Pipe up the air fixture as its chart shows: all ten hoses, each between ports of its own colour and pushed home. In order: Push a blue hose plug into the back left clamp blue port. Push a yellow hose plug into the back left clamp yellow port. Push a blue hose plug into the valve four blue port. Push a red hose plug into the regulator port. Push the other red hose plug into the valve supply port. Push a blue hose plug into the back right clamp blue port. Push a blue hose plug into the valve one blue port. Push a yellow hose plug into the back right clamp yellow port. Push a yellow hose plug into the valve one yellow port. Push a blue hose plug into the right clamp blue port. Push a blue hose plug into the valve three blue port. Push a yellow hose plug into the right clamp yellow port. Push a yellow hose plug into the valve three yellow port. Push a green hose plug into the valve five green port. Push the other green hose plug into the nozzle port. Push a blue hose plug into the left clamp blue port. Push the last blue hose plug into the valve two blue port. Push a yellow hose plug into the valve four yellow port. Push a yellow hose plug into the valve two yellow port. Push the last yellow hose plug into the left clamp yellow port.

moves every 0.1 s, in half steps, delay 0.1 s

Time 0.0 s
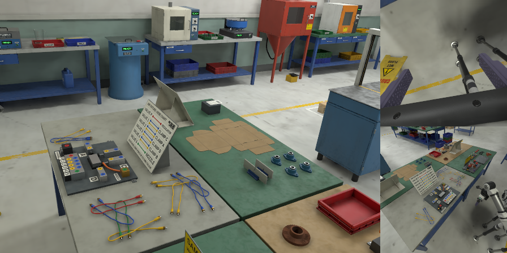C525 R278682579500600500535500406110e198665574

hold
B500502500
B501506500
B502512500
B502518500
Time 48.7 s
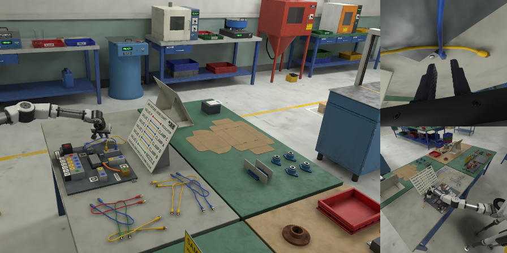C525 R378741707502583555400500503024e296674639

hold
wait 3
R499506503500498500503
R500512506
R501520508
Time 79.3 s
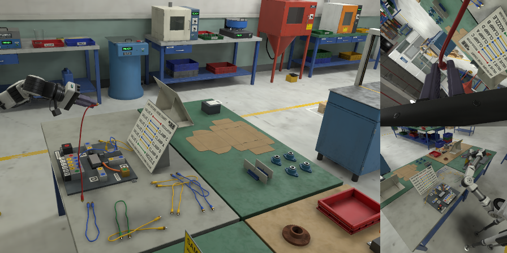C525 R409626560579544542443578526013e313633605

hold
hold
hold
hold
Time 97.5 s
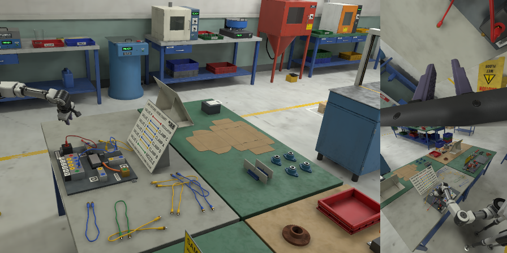C525 R336705683487584552471547417027e254650654

R513512521493528525500
R513512521492528523500
R512512523492530523500
R514512522492532523500
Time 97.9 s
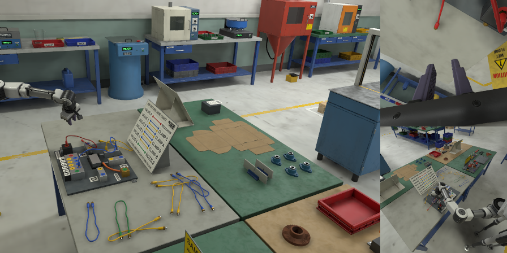C525 R339707686484585550451537421027e259651653

R513516525492532523500
R513518525493532520500e522502495
R513520527493532520500
R515524526494532522500
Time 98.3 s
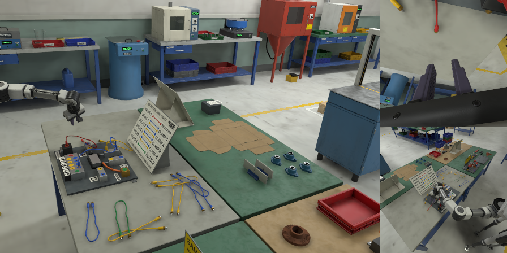C525 R341711691481585550429524433027e263652652

R516534524494532522500
R517542525496532521500
R514552529495532519500
R511566532495530519500
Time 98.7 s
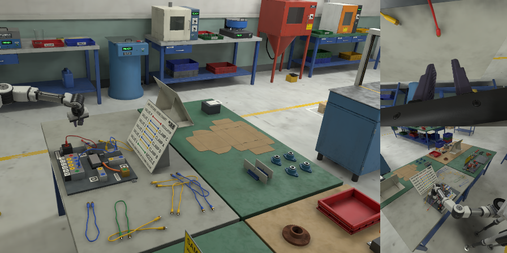C525 R344718697480584550414509450027e268657652

R503584533497522514500e520542500
R498594531499512507500e513546501
R495582524e507540501
R495558515
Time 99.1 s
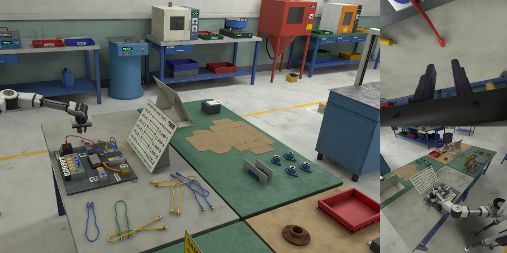C525 R345737703479584551408500462027e271666652

R499530507
hold
hold
hold
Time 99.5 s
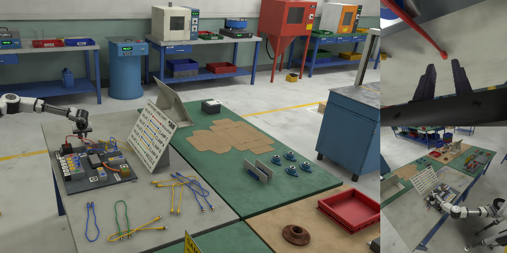C525 R344740704479584551408500462027e272668652

R498506501500500500495
R495512504
R492520508
R493524509497500499505
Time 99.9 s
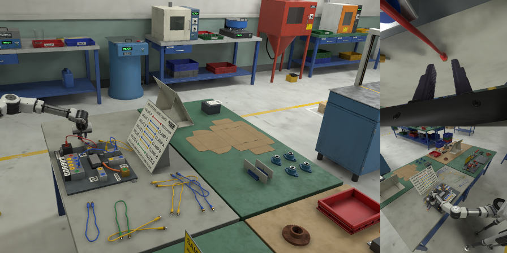C525 R344743705479584551408500462027e271670652

R494528511
R495528513
R496522510
R499514507
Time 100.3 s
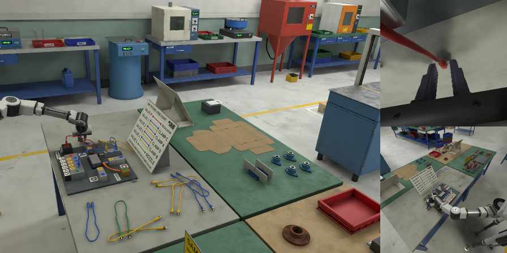C525 R342748707479584550407500462022e271673652

R500506504
hold
hold
R500500500500500500479
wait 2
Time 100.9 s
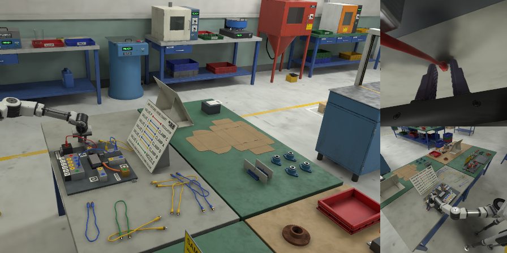C525 R342749708480584550407500462022e271674652

hold
hold
hold
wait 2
R499476498
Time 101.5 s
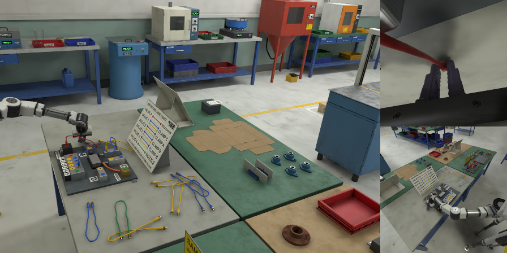C525 R342749708479584550407500462013e271674652

R500448496
R503418492e492450501
R503402486502498499500e491440499
R497396477506494493500e473436503
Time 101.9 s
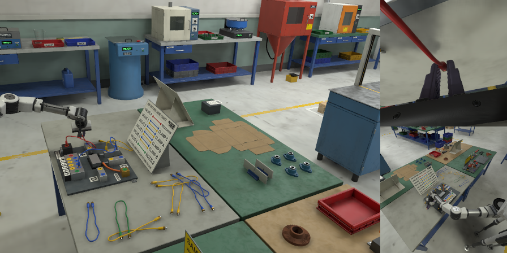C525 R343734706480584550408501462013e270665652

R489402468509490485500e455440506
R481410465512486478500e442442507
R480420463512482471500e439450504
R480432463511482469500
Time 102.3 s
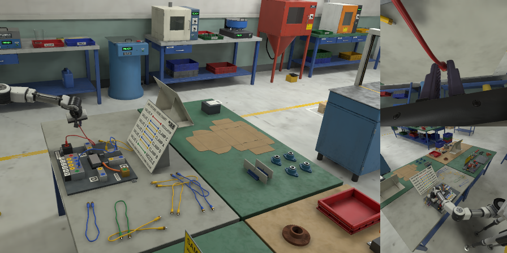C525 R340716699487582556413517455013e259653653

R482442462510482468500
R483452464508482466500
R484460466506482467500
R485468465503482466500
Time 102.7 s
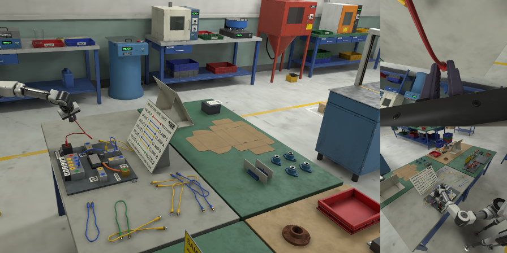C525 R336704691500580560427541445013e247649654

R487476464501482467500
R491484463499482466500e460500502
R494494459495482467500e466504501
R494498459493480468500
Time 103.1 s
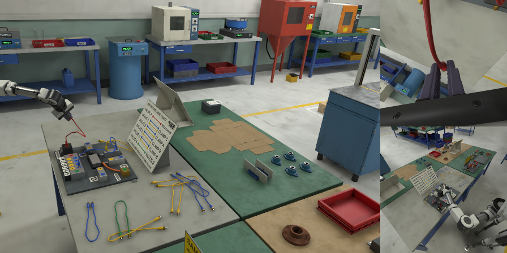C525 R335701684510579561444555438013e238648654

R494502459493480468500
R494500459491480469500
R494500459490480470500
R494500459490478472500
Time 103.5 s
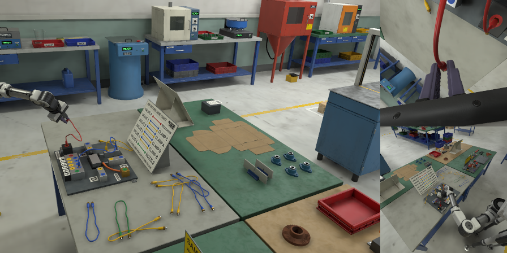C525 R333701676519579558467561428013e233653654

R497502460490478472500
R498500460488478470500
R500500459486478471500e486522502
R500498459486478471500
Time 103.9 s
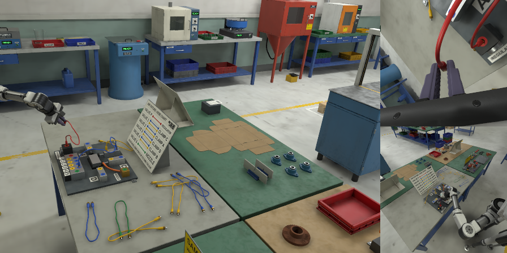C525 R333701666527579555494559419013e229658655

R501500456485478474500
R502500458485478474500
R503500460483480475500
R505502461482480473500
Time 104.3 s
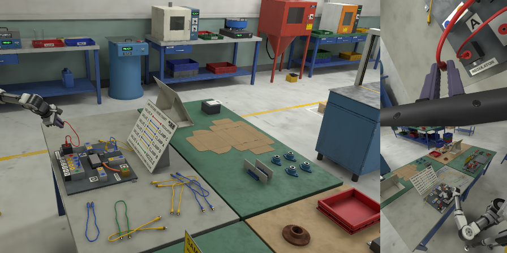C525 R333701659533579552515550415013e228664656

R510502461480480474500
R513502462481478475500e506528504
R515504463479480476500e510528502
R516510465479480476500
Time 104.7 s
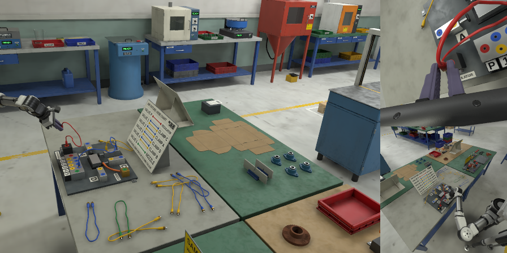C525 R336702651540579547535534413013e229670656

R519518466477482475500
R525526466476482478500
R530532468476482478500
R533550471476482479500e520556496
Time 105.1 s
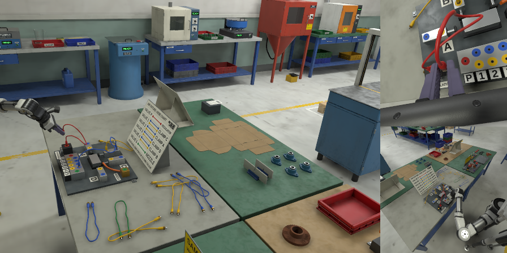C525 R340706645547579540551513415013e232680656

R534570477478484483500
R529590492487490490500
R521598504e502560488
R512584508499500498500e496542491
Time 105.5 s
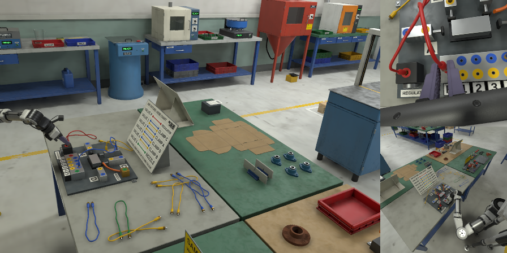C525 R347726643551579536558500418013e234693655

R504558505e492528492
R501530502
hold
hold
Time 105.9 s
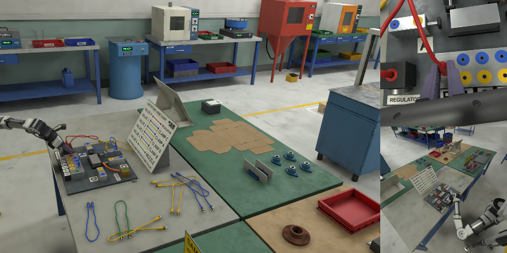C525 R347731643551578535558499418013e233697653

hold
R499500498
R497504499
R497506499
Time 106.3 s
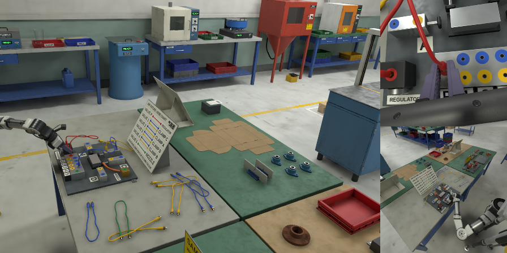C525 R347732643551578535558499418013e233697653

R500508500
R500508500
R500508500
R500508500
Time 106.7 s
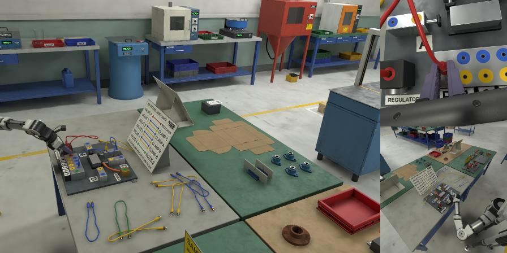C525 R347733643551578536558499418013e233698653

R500510500
R502514499
R502516499
R502516499
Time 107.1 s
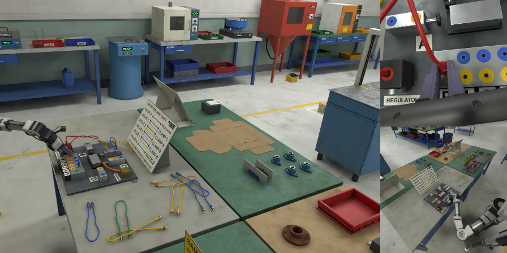C525 R347734643551578536558499418013e233699653

R500518500
R500520500
R502518499
hold
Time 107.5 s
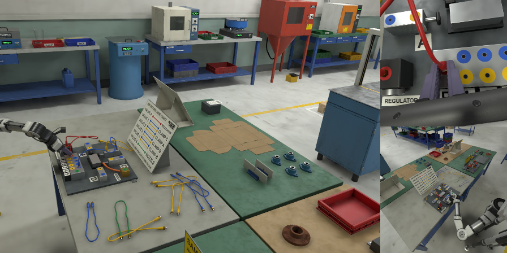C525 R347735643552577536558499418013e232700652

hold
R502508499
R500500500
R500494500
R499490498
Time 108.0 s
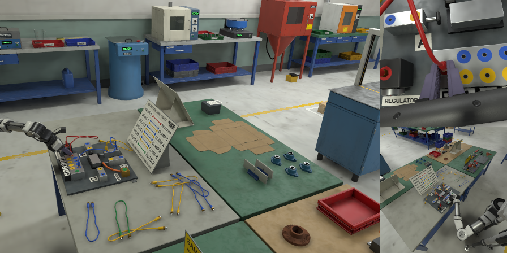C525 R347735643551578536558499418013e232700653

hold
R499490498
hold
hold
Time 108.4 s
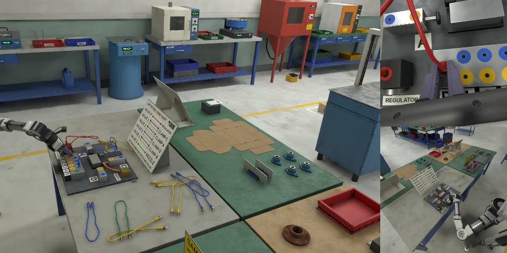C525 R347735643550579535558500418013e233699653

hold
R499492498
R499490498
hold
hold
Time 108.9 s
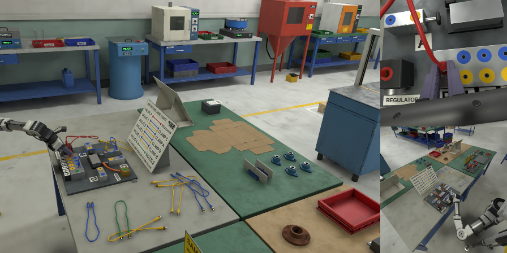C525 R347734643550579535558500418013e233699653

hold
hold
hold
R500506500
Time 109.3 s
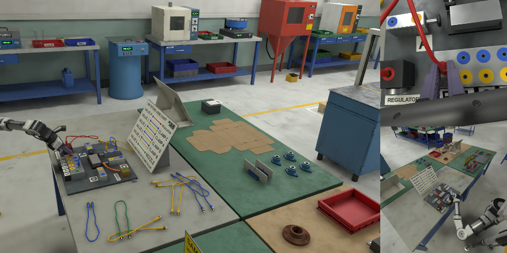C525 R347733643551578536558500418013e233699653

R500508500
R500512500
R500514500e498498501
R500518500
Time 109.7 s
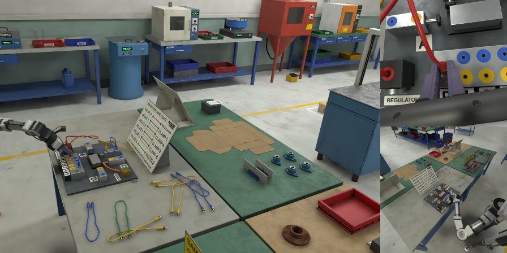C525 R347734643552578536558499418013e232699653

R500518500
R500520500
R500520500
hold
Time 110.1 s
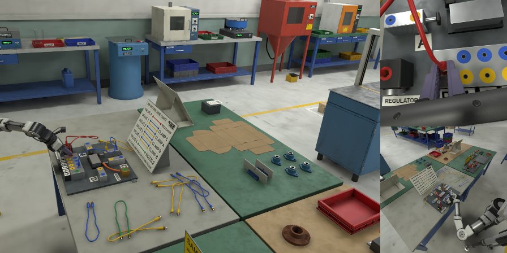C525 R347735643552578536558499418013e232700653

hold
R500510500
R500506500
R500502500
R500498500
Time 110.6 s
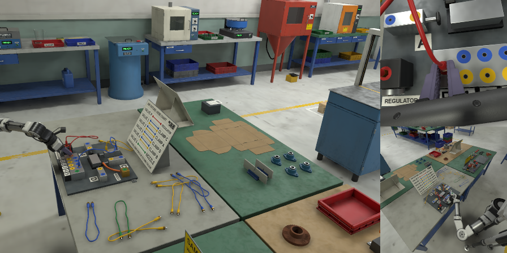C525 R347735643552578536558499418013e232699653

hold
R500496500
hold
hold
R500498500
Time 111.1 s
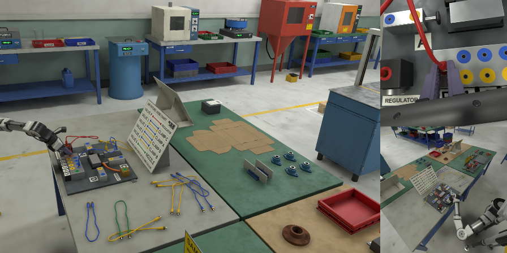C525 R347735643551579535558499418013e233699653

R502498499500500500515
R502498499500500500512
hold
hold
R497500499
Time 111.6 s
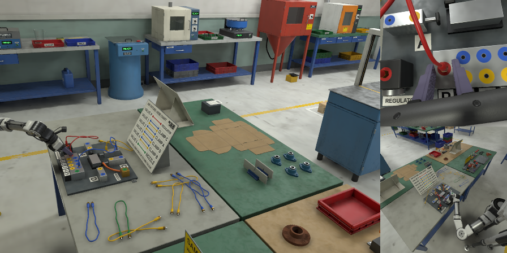C525 R347735643551579535558499418025e233699653

R491492495
R485478489
R479462485
R473452483e487476505
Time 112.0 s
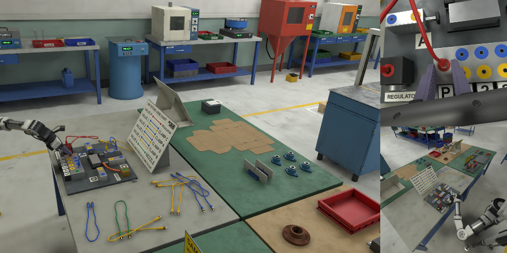C525 R344730641551579535558499418025e232698653

R474448485e488470507
R478446488e492470506
R485456489e498478505
R490468491
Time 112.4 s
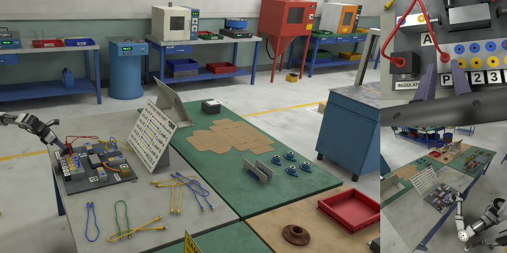C525 R340719638551579535558499418025e230692654

R496486495
hold
R500500500
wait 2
R500494500e500494500
R500482500e500480500
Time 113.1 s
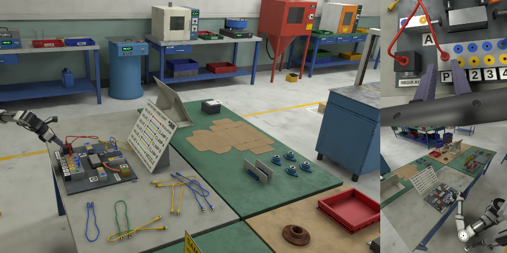C525 R339718638551579535558499418025e230691655

R500464500e500466500
R500454500e500456500
R500450500e500454500
R500458500e500456500
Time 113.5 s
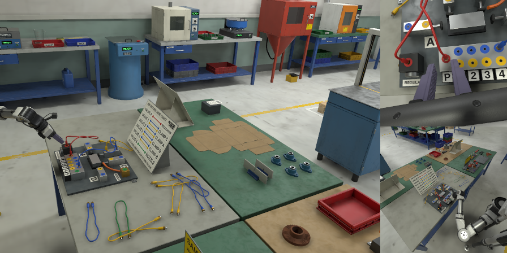C525 R339709638551579535558499418025e230683655

R500472500e499466498
hold
hold
hold
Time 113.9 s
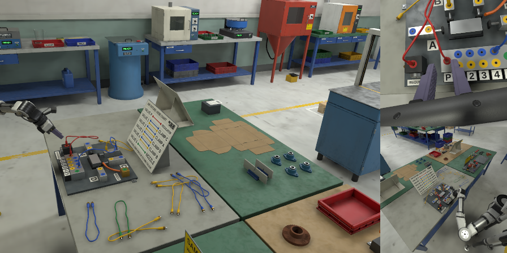C525 R339706638551579535558499418025e230679654

hold
hold
B500499500
B501497500
B502494500
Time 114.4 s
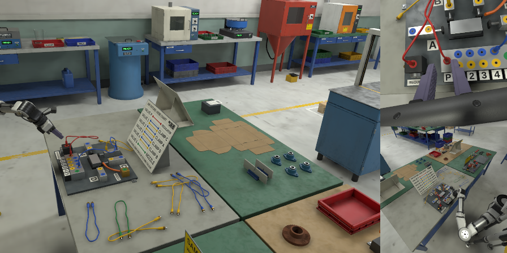C525 R339706637551579535558499418025e230679654

B504490500
B506486500
B507482500
R502500499 B508478500
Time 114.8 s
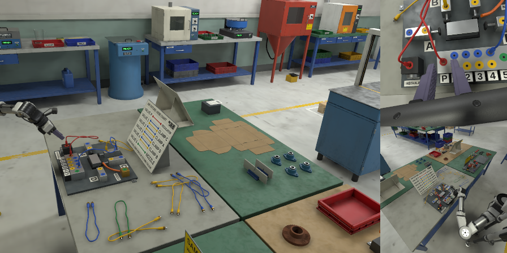C525 R343706633551579535558499418025e234679650

B509475500
B511471500
B512468500
B513466500
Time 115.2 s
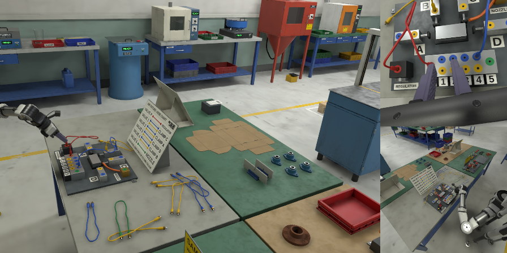C525 R351706624551579535558499418025e242679641

B514463501
B515461501
B516458500
B517457500
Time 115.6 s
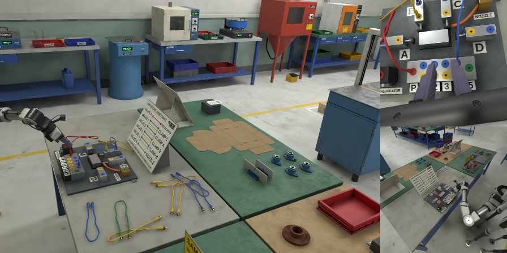C525 R360706614551579535558499418025e253679628

B517455500
B518454500
B518453500
B518452500
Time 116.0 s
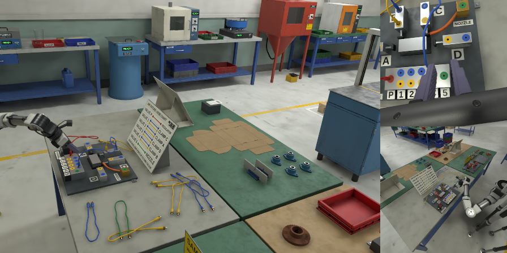C525 R374706599551579535558499418025e266679613

B518452501
B518452500
B518452500
B518453500
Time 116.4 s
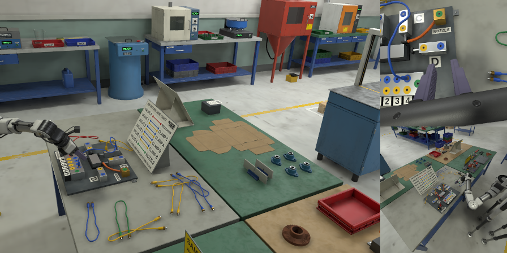C525 R389706581551579535558499418025e279679598

B518454501
B517456500
B516457500
B516459500
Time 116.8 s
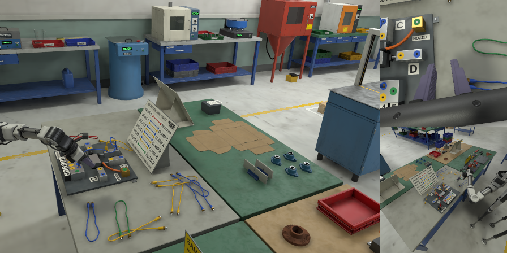C525 R402706567550579535558499418025e292679583

B515461501
B514464500
B513466500
B512469500
